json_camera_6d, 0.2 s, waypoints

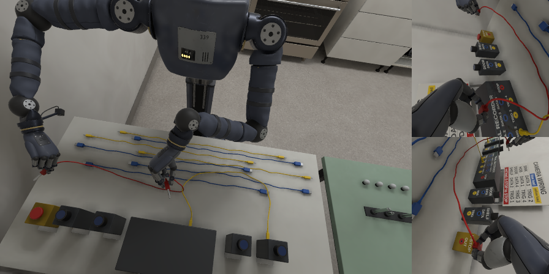R -564 112 693, -40 83 38, 84 50 -21, 2, tips 16 35 125, 16 59 126, 7 45 63, -10 43 56, -22 42 51. L -127 149 636, 15 91 38, 95 -24 20, 1, tips 15 -36 124, 16 -59 125, 7 -45 63, -10 -43 56, -22 -42 51. Base. Camera 850, 7 -48 -87
{"right": {"position": [-0.564, 0.112, 0.693], "rotation": [0.363, -0.242, 0.900, 0.843, 0.498, -0.206], "gripper": 0.002, "thumb": [0.016, 0.035, 0.125], "index": [0.016, 0.059, 0.126], "middle": [0.007, 0.045, 0.063], "ring": [-0.010, 0.043, 0.056], "little": [-0.022, 0.042, 0.051]}, "left": {"position": [-0.127, 0.149, 0.636], "rotation": [-0.273, -0.332, 0.903, 0.951, -0.237, 0.201], "gripper": 0.001, "thumb": [0.015, -0.036, 0.124], "index": [0.016, -0.059, 0.125], "middle": [0.007, -0.045, 0.063], "ring": [-0.010, -0.043, 0.056], "little": [-0.022, -0.042, 0.051]}, "base": [0.000, 0.000, 0.000]}

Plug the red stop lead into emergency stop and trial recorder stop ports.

{"right": {"position": [-0.562, 0.127, 0.702], "rotation": [0.263, -0.292, 0.920, 0.913, 0.384, -0.139], "gripper": 0.000, "thumb": [0.017, 0.045, 0.122], "index": [0.017, 0.049, 0.123], "middle": [0.007, 0.045, 0.063], "ring": [-0.010, 0.043, 0.056], "little": [-0.021, 0.041, 0.051]}, "left": {"position": [-0.154, 0.163, 0.650], "rotation": [-0.157, -0.357, 0.921, 0.987, -0.094, 0.132], "gripper": 0.000, "thumb": [0.017, -0.052, 0.117], "index": [0.019, -0.042, 0.118], "middle": [0.007, -0.044, 0.063], "ring": [-0.010, -0.042, 0.056], "little": [-0.022, -0.041, 0.051]}, "base": [0.000, 0.000, 0.000]}
